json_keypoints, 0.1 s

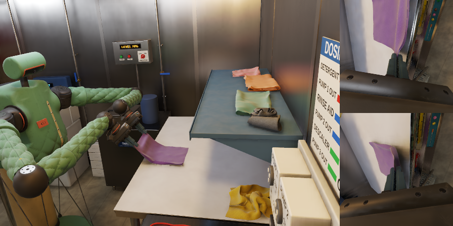R 695 -13 997, 66 16 -73, -71 -18 -68, 2. L 681 156 994, 68 -6 -73, -73 6 -68, 2. Base. Camera 1286 -1214 1646, -29 89 -34, 96 28 -8
{"right": {"points": [615.5, -32.4, 1084.5, 702.8, -11.4, 1004.1, 687.0, -15.4, 989.0]}, "left": {"points": [599.7, 163.3, 1082.3, 672.8, 156.8, 986.7, 689.0, 155.4, 1001.8]}, "base": [0.0, 0.0, 0.000]}

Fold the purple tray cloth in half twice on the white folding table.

{"right": {"points": [620.6, -29.8, 1110.5, 703.1, -10.0, 1024.9, 685.8, -14.2, 1010.3]}, "left": {"points": [603.5, 162.5, 1108.8, 670.6, 156.5, 1009.0, 688.0, 155.0, 1023.3]}}
